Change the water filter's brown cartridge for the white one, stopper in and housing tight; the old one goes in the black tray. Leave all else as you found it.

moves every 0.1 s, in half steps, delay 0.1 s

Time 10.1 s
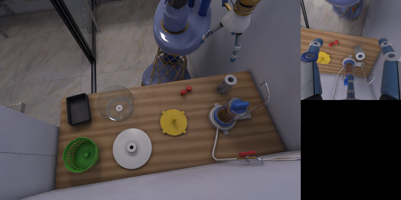C568 R571627361500600498598500479142t500418647i571541647m429541647e533542431

hold
R500500500500516500500
R500500500500540500500
R500500500500564500500
R500498500500584500500
R500498500500596500500
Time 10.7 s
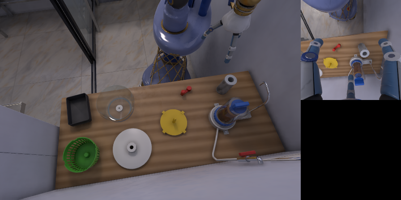C568 R571627360499600498584500447142t500418647i571541647m429541647e533542431

R500500500500598500500
R500500500500600500500
R500500500500598500500
R498500500500598500500
R498500500500598500500
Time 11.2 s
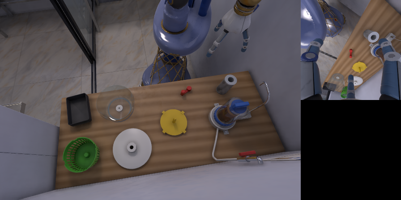C568 R570627358498600500508500400142t500418647i571541647m429541647e533542430

R500500500500588500500
R500498500500572500500
R500498500498546500500
R500498500498520500500
hold
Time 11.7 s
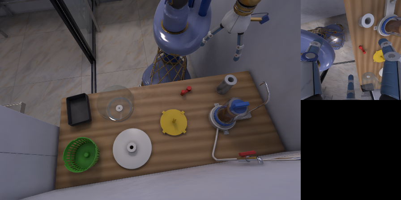C568 R568627358498600501447499415142t500418647i571541647m429541647e533542430

R500500500
hold
B503498500
B512493500
B523486500
B531481499
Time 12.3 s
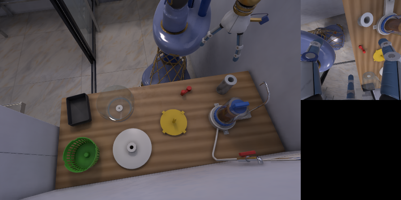C568 R567627356498600500447499415142t500418647i571541647m429541647e531542429

B535479499
B536479500
B533480500
B526484500
B515491500
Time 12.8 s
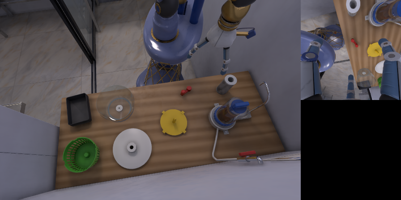C568 R552627341498600501447499415142t500418647i571541647m429541647e517542414

hold
R504500502500500500500
R500500502
hold
hold
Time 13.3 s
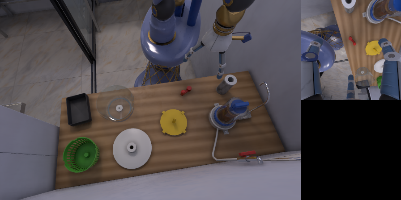C568 R549627338498600501447500415142t500418647i571541647m429541647e514542411

hold
R516498482500518500500t500505500i495497500m505497500
R533498460500540500500t500511500i491495500m509495500
R550500438500558500500t500512500i490494500m510494500
R559500425500570500500t500510500i491495500m509495500
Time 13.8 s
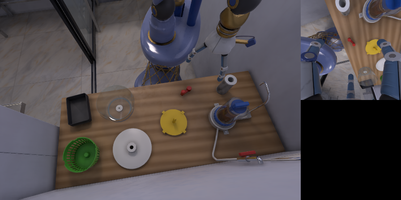C568 R552627334498600501435500424137t500423647i566538647m434538647e516543407

R566500419498576500500t500507500i492496500m508495500
R569500416498578500500t500505500i497498500m503498500
R569504416498580500500t500504500i497498500m503498500
R568512418498578498500t500500501i493496501m507496501
R566522421498578498500t500497500i499500500m501500500
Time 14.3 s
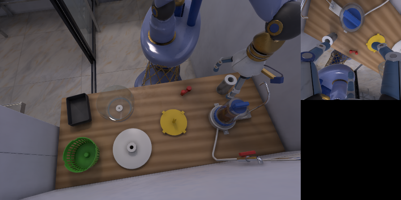C568 R568627314499600503401499483113t500436647i556532647m444532647e532551386

R559532431498574500500t500500499
R540540452496554500500t500510500i490494500m510494500
R519540476496530500500t500502499i501500499m499500499
R505522493t500506500i494496500m506496500
Rt500496499i506503499m494504499
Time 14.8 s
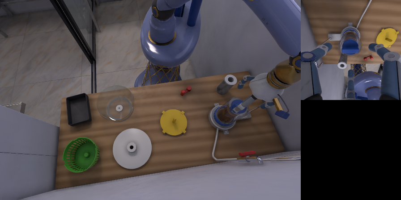C568 R580635300500600502407499537099t500441647i549528647m451528647e545564372

R500500500t500498500
hold
R500504502500506500500m498501500
R500526500500528500500
R500552500500554500500
